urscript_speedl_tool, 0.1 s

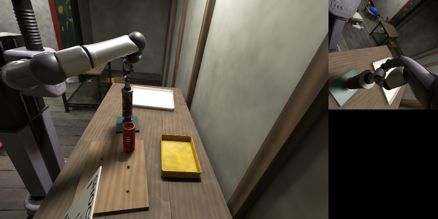R -147 260 707, 0 100 0, -41 0 91, 17, tips 13 26 104, 20 55 105, 6 55 105, -9 36 47. Base. Camera 539, 6 50 86, 99 -12 0

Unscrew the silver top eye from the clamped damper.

speedl(in_tool([0.000, 0.000, 0.000, -0.02, -0.02, 1.65]), a=5)
rq_move(126)
set_thumb([0.000, -0.064, 0.005])
set_index([0.000, 0.055, 0.000])
set_middle([-0.005, 0.071, -0.005])
set_ring([0.005, -0.010, 0.025])
set_base([0.000, 0.000, 0.00])
